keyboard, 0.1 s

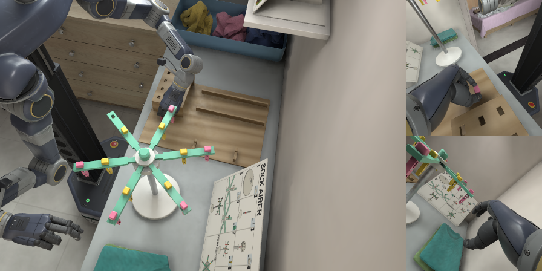R -332 838 188, 56 81 -17, 82 -57 0, 70, tips 15 4 125, 24 89 126, 6 89 125, -10 40 66, -21 39 60. L -139 1029 729, -36 93 12, 31 0 95, 7, tips 15 -30 125, 16 -62 126, 6 -43 74, -10 -40 66, -21 -39 59. Base. Camera 1893, 3 86 51, 100 -3 0

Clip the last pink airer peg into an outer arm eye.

L> x7 thumb 1 -4 -1 index 1 4 -1 middle 0 0 -2 ring 0 0 -2 little 0 0 -2
